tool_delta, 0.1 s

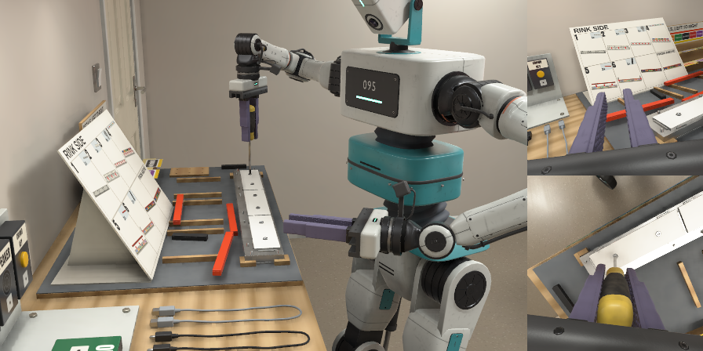R -44 377 1690, 0 100 0, -53 1 -85, 29. L 50 401 1045, -94 0 34, 34 0 94, 24. Base. Camera 531, 0 28 96, 100 1 0

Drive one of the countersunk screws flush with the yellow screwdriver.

R500501506499500505490 L500500500 B500500500
